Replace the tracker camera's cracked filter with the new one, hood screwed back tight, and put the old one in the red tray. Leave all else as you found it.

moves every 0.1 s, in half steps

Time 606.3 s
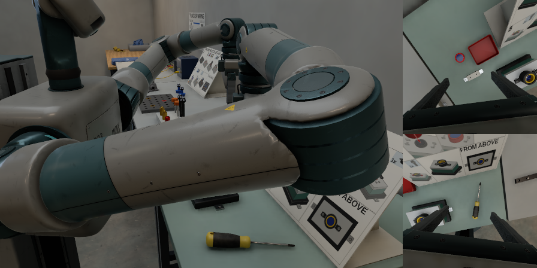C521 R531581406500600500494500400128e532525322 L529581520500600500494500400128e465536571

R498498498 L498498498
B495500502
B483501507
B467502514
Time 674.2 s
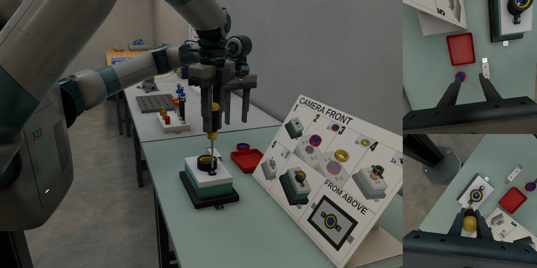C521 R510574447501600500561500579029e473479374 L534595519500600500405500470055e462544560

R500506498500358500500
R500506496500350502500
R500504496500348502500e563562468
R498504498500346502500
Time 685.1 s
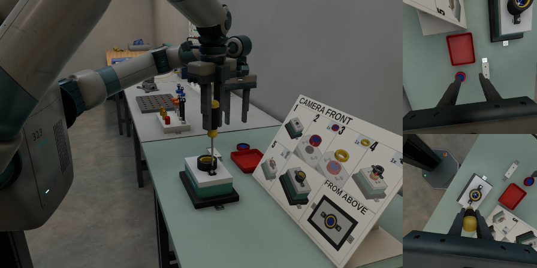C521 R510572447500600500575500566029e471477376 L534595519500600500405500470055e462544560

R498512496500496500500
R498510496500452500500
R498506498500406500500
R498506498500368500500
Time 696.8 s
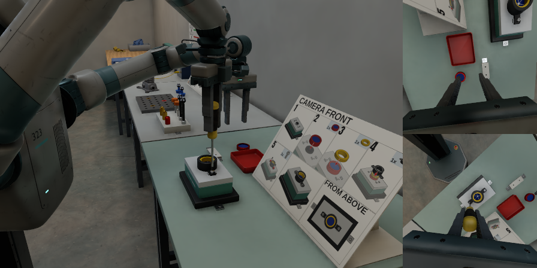C521 R510573447500600500544500590029e475480373 L534595519500600500405500470055e462544560

R500504496500350500500
R500504498500346500500
R498504498500346502500
R498504498500346502500e558564477
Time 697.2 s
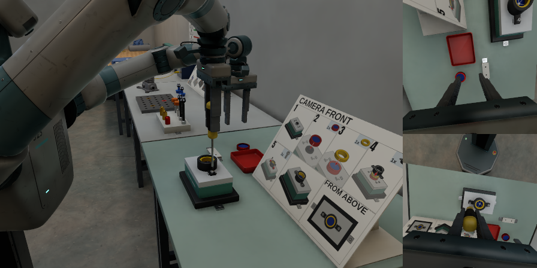C521 R511573447501600500460501592029e484488368 L534595519500600500405500470055e462544560

R498504496500346502500
R498504496500346502500
R498504496500346502500e547562486
R498504496500348502500
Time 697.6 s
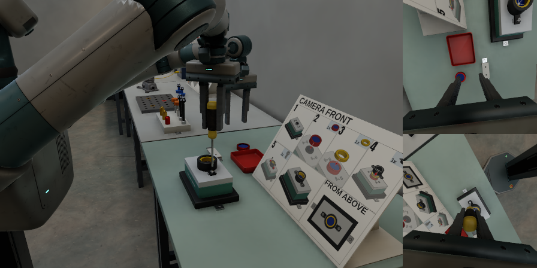C521 R511573447501600500404501528029e492497364 L534595519500600500405500470055e462544560

R498504496500348502500
R498504496500346500500
R498504496500346500500e534558499
R498504496500346500500
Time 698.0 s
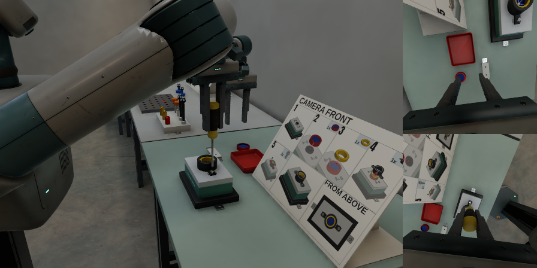C521 R511573447501600500417501445029e498506362 L534595519500600500405500470055e462544560

R498504496500346500500
R498504496498346500500
R498504496498346500500e523552508
R498504498498346500500
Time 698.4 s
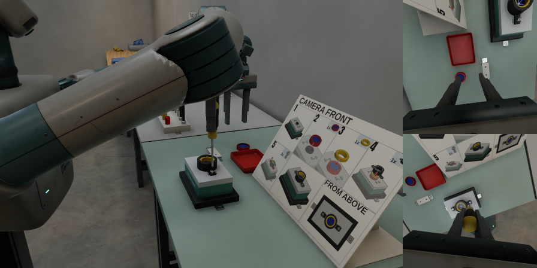C521 R511573447500600501489501401029e502514362 L534595519500600500405500470055e462544560

R498504496498348500500
R498504496498348500500e519548510
R498504496500372500500
R498504496500418500500
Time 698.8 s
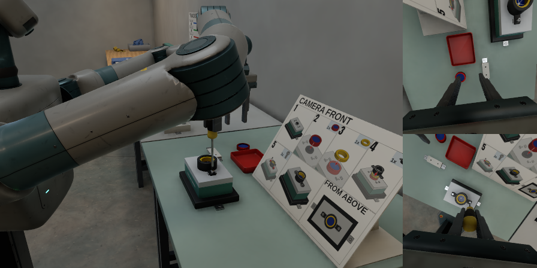C521 R511573447500600501558500419029e505521363 L534595519500600500405500470055e462544560

hold
hold
hold
hold
R498498496 L491498483500500500526
